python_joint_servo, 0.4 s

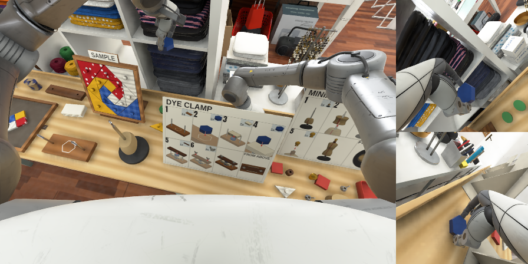R joints 65 36 -95 73 -112 95 -39, 528 -245 867, -25 -1 -97, 3 -100 0, 28, tips 13 19 134, 17 78 135, 7 48 68, -11 46 60. L joints 68 44 -44 105 -132 94 -144, 641 102 1216, 9 24 -97, -94 34 0, 28, tips 13 -19 134, 16 -78 135, 7 -48 67, -11 -47 60. Torso joints 891. Base. Head 0 62. Camera 122 0 1570, 47 0 -89, 0 -100 0
right.servo_j([1.133, 0.627, -1.650, 1.281, -1.948, 1.660, -0.681])
right.gripper.move(0.028)
right.move_thumb(0.013, 0.019, 0.134)
right.move_index(0.017, 0.078, 0.135)
right.move_middle(0.007, 0.048, 0.068)
right.move_ring(-0.011, 0.046, 0.060)
left.servo_j([1.195, 0.765, -0.771, 1.828, -2.307, 1.644, -2.518])
left.gripper.move(0.028)
left.move_thumb(0.013, -0.019, 0.134)
left.move_index(0.016, -0.078, 0.135)
left.move_middle(0.007, -0.048, 0.067)
left.move_ring(-0.011, -0.047, 0.060)
torso.move(0.891)
base.move(0.000, 0.000, 0.000)
head.move(-0.001, 1.082)

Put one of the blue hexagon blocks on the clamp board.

right.servo_j([1.186, 0.673, -1.647, 1.372, -1.932, 1.698, -0.690])
right.gripper.move(0.013)
right.move_thumb(0.014, 0.029, 0.133)
right.move_index(0.018, 0.069, 0.134)
left.servo_j([1.195, 0.765, -0.771, 1.830, -2.307, 1.644, -2.517])
left.gripper.move(0.013)
left.move_thumb(0.013, -0.030, 0.132)
left.move_index(0.017, -0.067, 0.134)
left.move_middle(0.007, -0.048, 0.068)
left.move_ring(-0.011, -0.046, 0.060)
head.move(-0.001, 1.080)
